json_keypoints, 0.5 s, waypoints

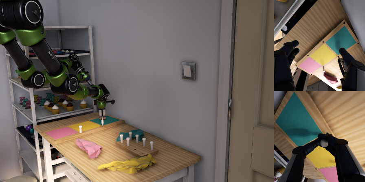R 612 165 850, 12 22 -97, -41 -88 -25, 0, tips 0 0 142, 12 5 144, -12 4 144. L 602 382 983, 0 0 -100, 70 -71 0, 109, tips 0 64 146, 12 -62 147, -12 -63 147. Base. Camera -204 -1303 1383, 59 78 -21, 80 -60 -3
{"right": {"points": [597.0, 138.0, 966.1, 616.0, 173.4, 852.6, 607.8, 155.9, 847.5], "thumb": [0.0, 0.4, 141.8], "index": [11.5, 4.9, 144.5], "middle": [-11.5, 4.0, 144.1]}, "left": {"points": [602.3, 381.9, 1103.3, 647.9, 336.0, 983.4, 556.8, 427.7, 983.3], "thumb": [0.0, 63.8, 145.7], "index": [11.5, -62.3, 146.6], "middle": [-11.5, -62.9, 146.6]}, "base": [0.0, 0.0, 0.000]}

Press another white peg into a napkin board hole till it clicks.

{"right": {"points": [595.9, 136.7, 960.2, 615.0, 172.8, 847.0, 606.9, 155.3, 841.8], "thumb": [0.0, 9.1, 137.5], "index": [11.5, -3.3, 140.4], "middle": [-11.5, -3.3, 140.8]}, "left": {"points": [602.3, 381.3, 1103.5, 647.9, 335.4, 983.5, 556.8, 427.2, 983.5], "thumb": [0.0, 64.1, 145.6], "index": [11.5, -62.7, 146.5], "middle": [-11.5, -62.6, 146.5]}, "base": [-0.3, 0.1, 0.000]}
